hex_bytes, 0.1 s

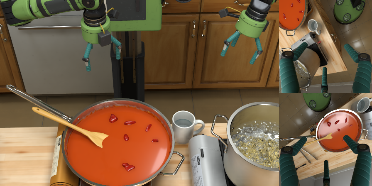R -133 891 1002, 0 100 0, 100 0 2, 102. L 301 947 1078, -30 94 -16, 1 17 99, 102. Camera 2192, -1 72 69, 100 1 0

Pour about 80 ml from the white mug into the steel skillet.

8008008008008008000008217DB8CB7D78546C6000
